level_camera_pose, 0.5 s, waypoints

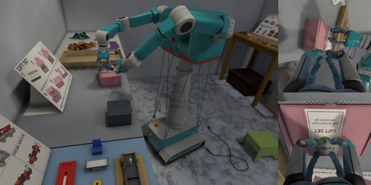R -229 520 1124, -4 100 -1, -47 -3 -88, 43, tips 0 -28 123, 28 0 123, 0 28 123, -28 0 123. L -118 465 999, -47 55 69, -82 -57 -11, 13, tips 0 13 123, 13 0 123, 0 -14 123, -13 0 123. Base. Camera 1365, 1 54 84, 100 -3 0
R443630531496600499453497412043t500500500i500500500m500500500r500500500 L471616500453555569418443489013t500500500i500500500m500500500r500500500 B500500500

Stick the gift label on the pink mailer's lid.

R443632531501600502453502412044i508500503m500500501r499500500 L470616500453555569418443489012
